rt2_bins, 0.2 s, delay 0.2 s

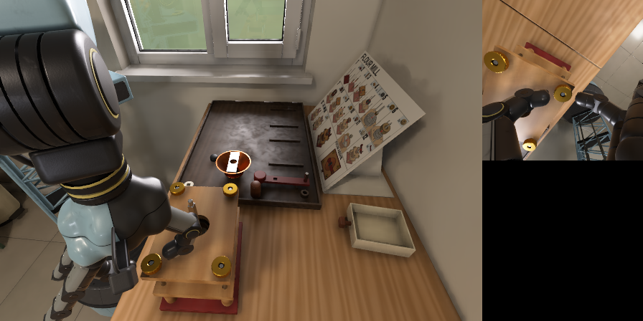R 693 -95 1013, 0 0 -100, -52 -86 0, 39, tips 0 -32 158, 30 123 159, 0 30 160, -30 123 159. Camera 912 -141 1364, -46 60 -66, 81 59 -3

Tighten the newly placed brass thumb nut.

0 127 128 125 128 128 128 189 128 128 128 128 128 128 128 128 128 128 128 128
